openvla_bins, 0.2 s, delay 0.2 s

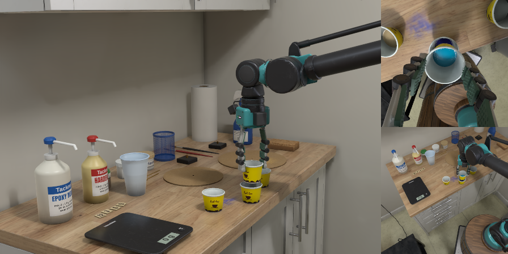R 175 102 1439, 2 98 21, 91 -11 41, 56. Camera 525, -2 -98 -21

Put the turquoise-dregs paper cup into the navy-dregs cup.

127 139 131 128 128 128 123
